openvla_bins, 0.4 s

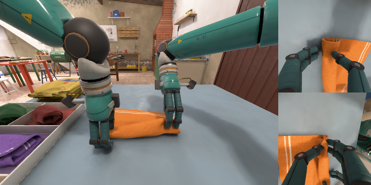R 98 90 306, 0 99 -15, -1 -15 -99, 3, tips 0 -8 145, 12 12 148, -12 10 148. L -88 118 289, -1 85 52, 1 -52 85, 35, tips 0 27 145, 12 -26 146, -12 -26 146. Base. Head 0 24. Camera 250, 0 -91 -41

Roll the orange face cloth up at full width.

128 132 141 166 128 128 0 128 128 128 128 128 128 128 128 128 128 128 128 128 128 128 72 128 128 128 128 128 128 128 128 128 128 128 128 128 128
